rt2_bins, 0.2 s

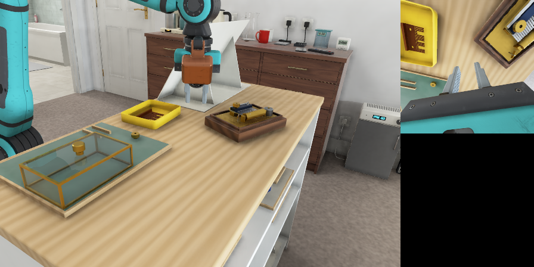R 727 100 98, 0 0 -100, 90 44 0, 32. Camera 1044 -549 334, -38 82 -42, 90 44 5

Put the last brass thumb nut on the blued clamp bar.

0 103 96 126 128 128 194 181
